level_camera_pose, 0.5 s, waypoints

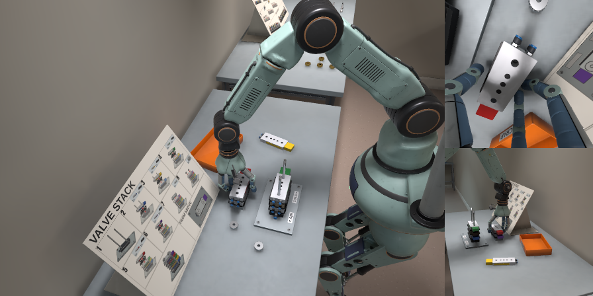R -17 841 713, 3 100 -1, -95 3 31, 50, tips 0 -72 146, 12 6 146, -11 7 147. Base. Camera 887, -4 68 73, 100 6 0
R496710428503600499405503531050t500500500i500500500m500500500 B500500500

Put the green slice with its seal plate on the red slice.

R495708428503600499405503531052t500497501
